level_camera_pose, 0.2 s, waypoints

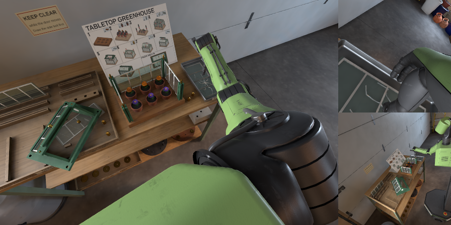R 217 626 607, -11 99 -6, 90 13 41, 50, tips 15 14 124, 24 79 126, 6 80 125, -10 40 66. Base. Camera 676, 0 87 49, 100 0 0
R554656402489599494590513541050t500500500i500500500m500500500r500500500 B500500500

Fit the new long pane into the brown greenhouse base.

R554651402490599495590511542034t500510500i500489500m500490500
